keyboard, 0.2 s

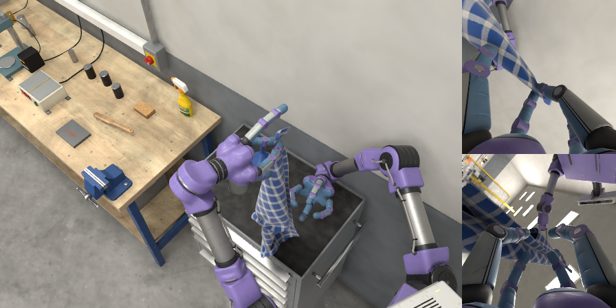R 165 1379 750, -42 -40 -82, 28 -91 30, 59, tips 0 -39 179, 39 0 179, 0 40 179, -40 0 179. L 46 929 705, 76 28 59, -62 5 78, 1, tips 0 9 181, 116 0 177, 0 -12 183, -116 0 177. Camera 1640, -6 81 59, 100 7 0

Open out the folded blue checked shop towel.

L> a6 w5 x1
